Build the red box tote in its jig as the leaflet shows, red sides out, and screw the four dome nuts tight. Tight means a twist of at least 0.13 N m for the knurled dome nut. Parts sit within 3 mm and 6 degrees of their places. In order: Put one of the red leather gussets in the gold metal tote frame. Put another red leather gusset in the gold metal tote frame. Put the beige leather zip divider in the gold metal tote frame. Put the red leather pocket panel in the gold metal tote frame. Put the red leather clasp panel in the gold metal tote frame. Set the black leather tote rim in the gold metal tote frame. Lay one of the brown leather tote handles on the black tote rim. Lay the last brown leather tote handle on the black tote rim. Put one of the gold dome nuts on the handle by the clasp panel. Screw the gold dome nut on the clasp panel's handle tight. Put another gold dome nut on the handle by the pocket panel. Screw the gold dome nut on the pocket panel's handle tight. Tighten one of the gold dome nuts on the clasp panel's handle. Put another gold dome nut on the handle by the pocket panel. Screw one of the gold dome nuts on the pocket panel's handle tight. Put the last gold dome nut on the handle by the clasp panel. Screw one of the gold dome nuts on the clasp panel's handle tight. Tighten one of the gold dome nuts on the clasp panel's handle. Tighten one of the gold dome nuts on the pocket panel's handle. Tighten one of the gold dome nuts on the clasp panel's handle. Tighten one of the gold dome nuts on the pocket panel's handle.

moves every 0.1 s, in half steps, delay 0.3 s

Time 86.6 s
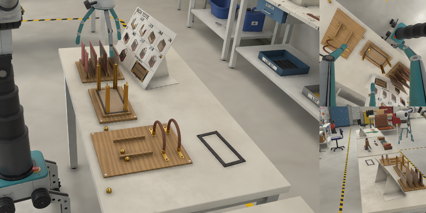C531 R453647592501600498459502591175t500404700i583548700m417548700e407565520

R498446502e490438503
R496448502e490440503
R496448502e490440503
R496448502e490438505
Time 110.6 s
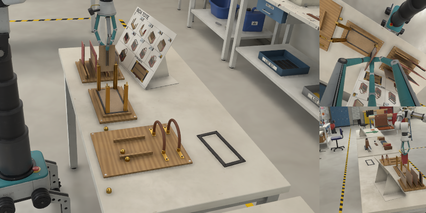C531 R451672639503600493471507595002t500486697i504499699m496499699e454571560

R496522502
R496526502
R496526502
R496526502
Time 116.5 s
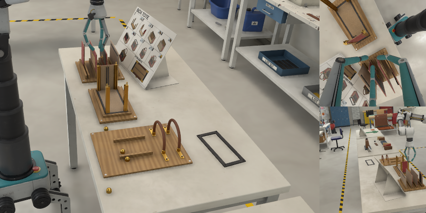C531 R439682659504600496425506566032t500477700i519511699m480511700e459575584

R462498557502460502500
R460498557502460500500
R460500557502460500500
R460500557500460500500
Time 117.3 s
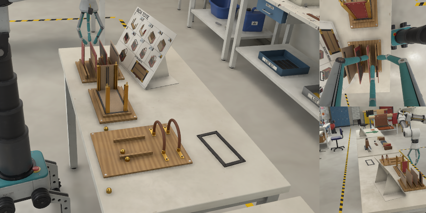C531 R429682677504600499404504526032t500477700i519511699m480511700e458576604

R460500557500460500500
R462502559500460500500
R462506557500460502500
R467520550500460502500
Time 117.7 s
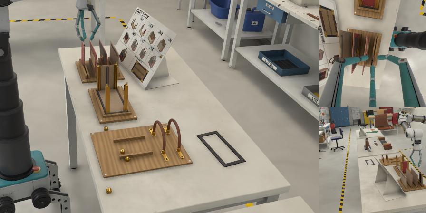C531 R423682686503600500400503505032t500477700i519511699m480511700e457578613

R473534540500462502500
R482546525502472500500
R489548515
R494544506
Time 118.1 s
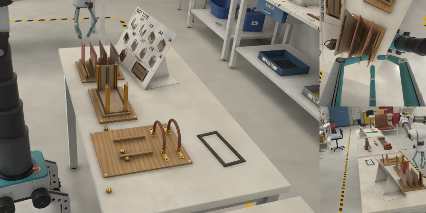C531 R418683696503600501402503482032t500477700i519511699m480511700e454581623

R496536502
R496526502e498512506
R498518502
hold
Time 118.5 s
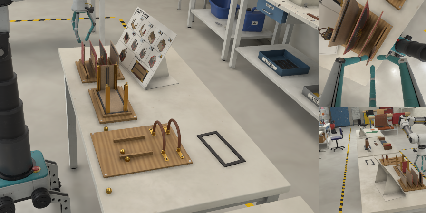C531 R417691699502600502405503470032t500477700i519511699m480511700e453586627

R498504500
hold
hold
R496502500
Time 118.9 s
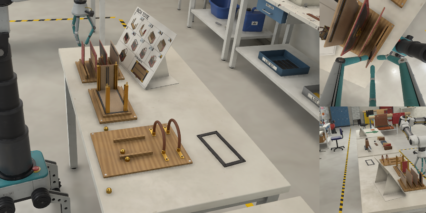C531 R417695699502600502405503470032t500477700i519511699m480511700e453588628

R496504500
R494506500
R494506502
R494506502
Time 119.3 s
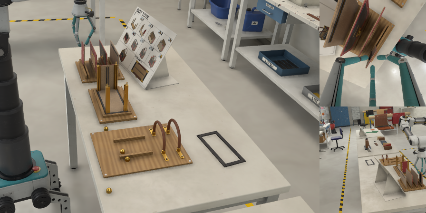C531 R417695699502600502405503470032t500477700i519511699m480511700e453588628

R496506502
R498506500
R498506500
R498506500
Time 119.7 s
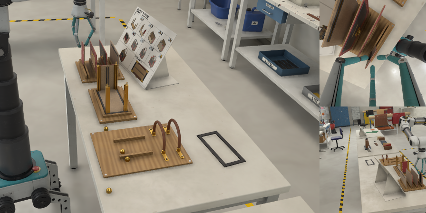C531 R416696699502600502405503470032t500477700i519511699m480511700e452589629

R496506500
R496506500
R496506500
hold
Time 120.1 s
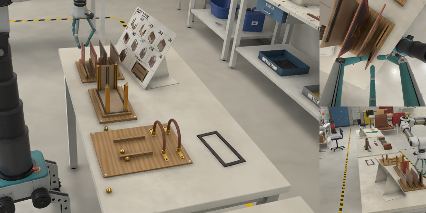C531 R416698699502600502405503470032t500477700i519511699m480511700e452589629

hold
hold
R498498502t500505500i496498500m505498500
hold
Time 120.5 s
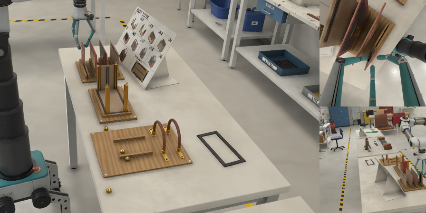C531 R416699699502600502405503470032t500477700i519511699m480511700e452590629

Rt500505500i496498500m505498500
Rt500505500i496497500m505497500
Rt500505500i496497500m505497500
Rt500505500i496497500m505497500
Rt500505500i496498500m505497500
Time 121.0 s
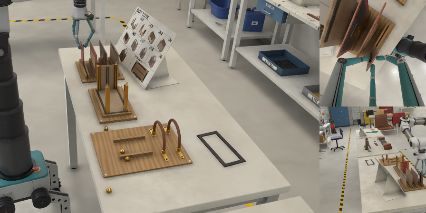C531 R416699699502600502405503470023t500482699i515509699m485509700e452590629

Rt500500499i495497500m501499500
Rt500499499
Ri495497500
Rt500508498i494496497m509495496
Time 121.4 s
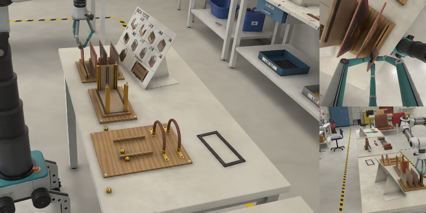C531 R416699699502600502405503470013t500487700i512507700m489507701e452590629

Rt500519494i483489491m521488490
Rt500528489i472483484m531482483
Rt500525489i471482483m529482483
hold
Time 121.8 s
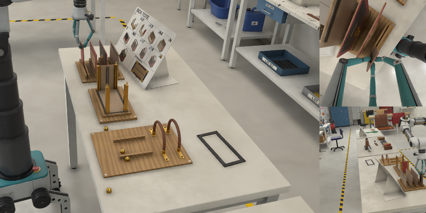C531 R416699699502600502405503470009t500487699i507505700m492505699e452590629

R496492500m528482484
R496486500
R496476500
R496466500
R496456500
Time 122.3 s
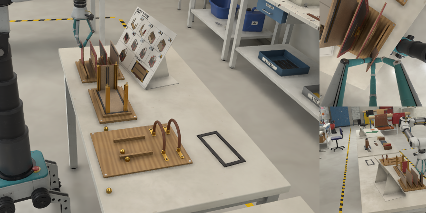C531 R416699699503600502405503470000t500491698i504503698m497503697e452590629

R496444502
R496434500
R498426502
R498422500
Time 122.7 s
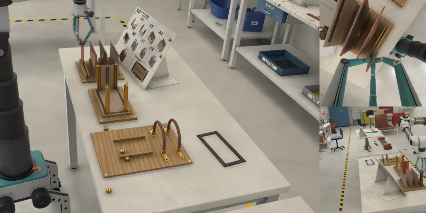C531 R416694699502600502405503470000t500491698i504503698m497503697e453588628

R498418500498500500500
R496418500
R496418500
R498420498
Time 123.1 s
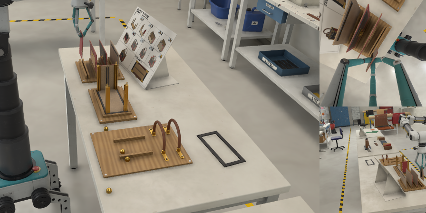C531 R416683700502600502405503470000t500491698i504503697m497503697e453582626

R500420494
R505424486
R512430475e503462460
R519444461500494500500
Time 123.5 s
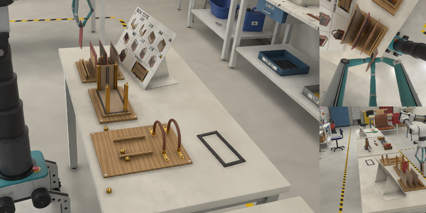C531 R416670699502600502405503470000t500491698i504503697m497503697e452575624

R525458448500488500500
R530474438500480500500
R534486434500476500500
R533494432498472500500
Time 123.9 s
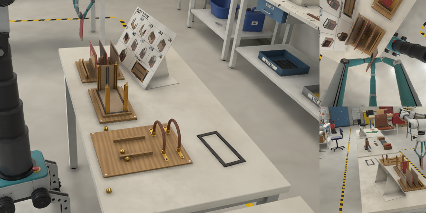C531 R418659696502600502405503470000t500491698i504503697m497503697e452569618

R533496430498470498500
R533498430498468498500
R533498430500470498500
R533498432500470498500
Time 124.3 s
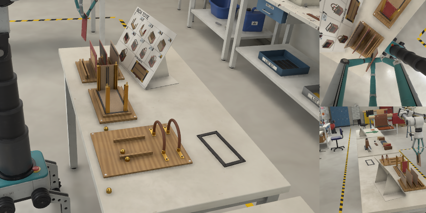C531 R424656686502600502409503458000t500491698i504503697m497503697e456568606

R533498432500470498500
R534498434500470500500e504510414
R534498434500470500500
R535498431500468500500
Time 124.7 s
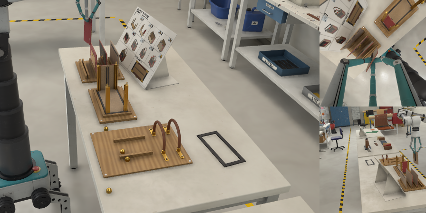C531 R430656674502600503418503443000t500491698i504503697m497503697e458570593

R535498431500468498500
R535498429500470498500
R535498429500470498500
R533498430500470500500
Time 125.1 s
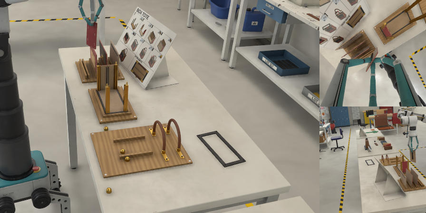C531 R437656664502600504429504430000t500491698i504503697m497503697e458572580

R531498430500470500500
R533498432500470500500e478518413
R533498432500470498500
R533498432500470498500
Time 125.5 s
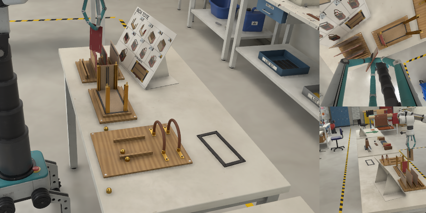C531 R443656653502600505442505419000t500491698i504503697m497503697e457575566

R533498430500468498500
R533498430500468500500
R535498429500470500500
R533498432500470500500
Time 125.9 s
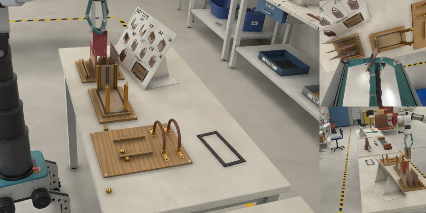C531 R449656642501600505456505410000t500491698i504503697m497503697e454578552

R533496432500470498500e461518428
R533496432500470498500
R535496431500470498500
R535498431500470500500
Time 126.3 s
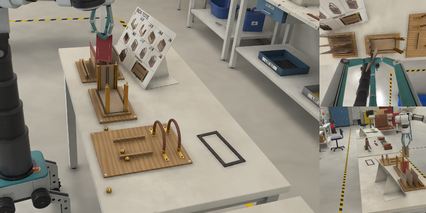C531 R455656631500600506473506404000t500491698i504503697m497503697e448582540

R535498431500470500500
R533498430500470500500
R531500430500470500500
R531502430500468498500
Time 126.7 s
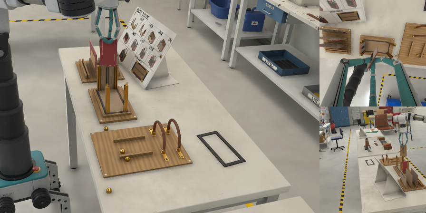C531 R461656620500600506489506401000t500491698i504503697m497503697e442585530

R531504432500468498500
R528508436500470500500
R522510440500470500500
R517512451500474500500
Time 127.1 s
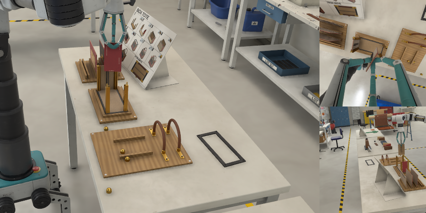C531 R467656609498600507507507400000t500491698i504503697m497503697e436588521

R513510459500478500500
R508506471500486500500
R505504482
R501500490
